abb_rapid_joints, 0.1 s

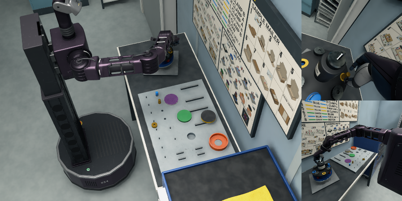R joints 93 19 -106 81 -95 37 -163, 570 63 132, 1 4 -100, 63 78 3, 14, tips 13 21 105, 13 58 106, 5 36 63, -8 33 56, -18 33 50. Torso joints 590. Base. Camera 131 -1399 1577, 12 61 -78, 96 -28 -7
MoveAbsJ [92.6,18.8,-106.1,81.4,-95.1,37.1,-163.3], vmax, fine, tool0;
g_MoveTo 13.7;
Set_thumb [13.1,20.7,104.7];
Set_index [12.6,58.1,105.8];
Set_middle [4.9,36.0,62.6];
Set_ring [-8.1,33.4,55.5];
Set_little [-18.2,33.1,49.9];
Set_torso [590.4];
Set_base [0.0,0.0,0.0];

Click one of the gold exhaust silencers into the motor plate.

MoveAbsJ [93.4,19.2,-105.7,82.2,-94.6,37.8,-163.2], vmax, fine, tool0;
g_MoveTo 13.5;
Set_thumb [13.0,20.5,104.8];
Set_index [12.5,57.7,105.7];
Set_middle [4.7,36.1,62.9];
Set_ring [-7.9,33.4,54.9];
Set_little [-18.1,33.1,50.0];
